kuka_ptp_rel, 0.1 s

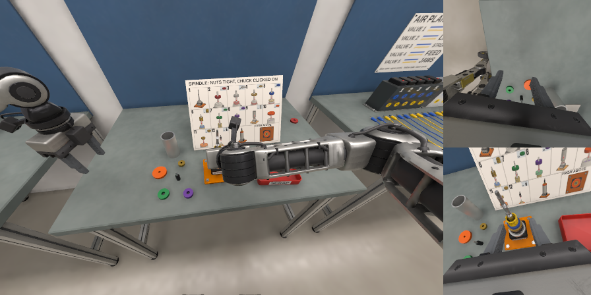R joints 72 22 -95 121 20 -90 -89, 446 -4 152, 76 12 -64, 17 -99 0, 50. L joints 113 76 -116 110 94 -85 117, 388 372 181, 0 0 -100, 99 -10 0, 58. Torso joints 484. Base. Head 0 46. Camera 120 0 508, 70 0 -72, 0 -100 0

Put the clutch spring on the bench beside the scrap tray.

R: PTP_REL {A1 -0.14, A2 -0.50, A3 -0.20, A4 -3.01, A5 -0.13, A6 2.75, A7 -1.02}
